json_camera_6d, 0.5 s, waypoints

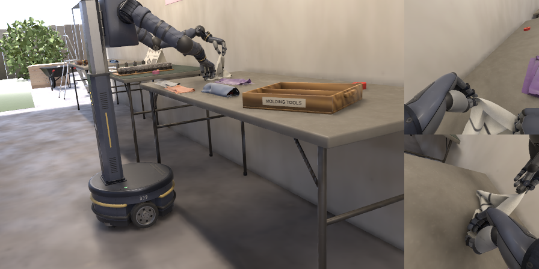R 28 -358 2475, 9 96 27, 53 -27 80, 15, tips 16 34 123, 21 63 124, 4 66 124, -13 62 122, -28 64 109. L 128 -522 2521, 24 97 -6, -96 25 15, 0, tips 15 -40 126, 21 -54 126, 3 -49 127, -13 -47 122, -27 -49 109. Base. Camera 1086, -8 -97 -25
{"right": {"position": [0.028, -0.358, 2.475], "rotation": [-0.841, -0.068, 0.537, 0.533, -0.275, 0.800], "gripper": 0.015, "thumb": [0.016, 0.034, 0.123], "index": [0.021, 0.063, 0.124], "middle": [0.004, 0.066, 0.124], "ring": [-0.013, 0.062, 0.122], "little": [-0.028, 0.064, 0.109]}, "left": {"position": [0.128, -0.522, 2.521], "rotation": [-0.162, -0.021, -0.987, -0.956, 0.251, 0.152], "gripper": 0.000, "thumb": [0.015, -0.040, 0.126], "index": [0.021, -0.054, 0.126], "middle": [0.003, -0.049, 0.127], "ring": [-0.013, -0.047, 0.122], "little": [-0.027, -0.049, 0.109]}, "base": [0.000, 0.000, 0.000]}

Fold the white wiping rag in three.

{"right": {"position": [0.028, -0.358, 2.475], "rotation": [-0.841, -0.069, 0.537, 0.534, -0.272, 0.801], "gripper": 0.038, "thumb": [0.015, 0.017, 0.125], "index": [0.021, 0.070, 0.125], "middle": [0.004, 0.071, 0.126], "ring": [-0.013, 0.070, 0.122], "little": [-0.028, 0.072, 0.109]}, "left": {"position": [0.128, -0.522, 2.521], "rotation": [-0.162, -0.021, -0.987, -0.956, 0.250, 0.152], "gripper": 0.000, "thumb": [0.017, -0.062, 0.117], "index": [0.020, -0.040, 0.121], "middle": [0.004, -0.042, 0.123], "ring": [-0.013, -0.048, 0.122], "little": [-0.028, -0.049, 0.109]}, "base": [0.000, 0.000, 0.000]}
